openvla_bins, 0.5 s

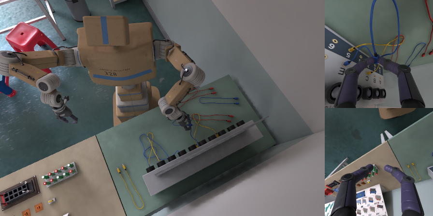R -512 77 1098, -4 53 85, 99 14 -5, 25, tips 0 -21 146, 0 21 146. L 171 99 1236, 48 34 81, 8 -94 34, 6, tips 0 5 143, 0 -18 147. Base. Camera 2144, 1 -35 -94

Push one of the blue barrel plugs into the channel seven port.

128 128 128 128 128 128 51 128 128 128 128 128 128 117 143 117 128 150 196 0 128 128 128 128 128 128 128 128 128
